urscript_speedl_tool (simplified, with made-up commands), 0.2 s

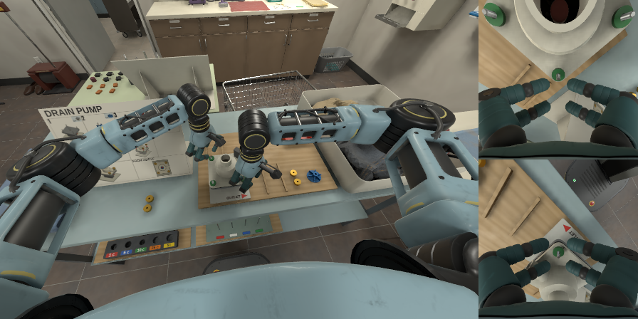R 31 464 250, 0 100 0, -59 0 -81, 21, tips 19 -19 109, 19 19 109, -19 18 109, -19 -19 109. L -117 468 359, 0 100 0, -59 -1 -81, 20, tips 19 18 109, 19 -18 109, -19 -18 109, -19 18 109. Base. Head -9 54. Camera 583, 0 82 58, 100 0 0

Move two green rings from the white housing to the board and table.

right: speedl(in_tool([-0.004, 0.002, 0.078, 0.00, 0.00, 0.00]), a=5)
right: rq_move(208)
right: set_thumb([0.000, 0.000, 0.000])
right: set_index([0.000, 0.000, 0.000])
right: set_middle([0.000, 0.000, 0.000])
right: set_ring([0.000, 0.000, 0.000])
left: speedl(in_tool([-0.010, -0.001, 0.063, 0.05, 0.01, 0.00]), a=5)
left: rq_move(208)
left: set_thumb([0.000, 0.000, 0.000])
left: set_index([0.000, 0.000, 0.000])
left: set_middle([0.000, 0.000, 0.000])
left: set_ring([0.000, 0.000, 0.000])
set_base([0.000, 0.000, 0.00])
set_head([0.00, 0.00])
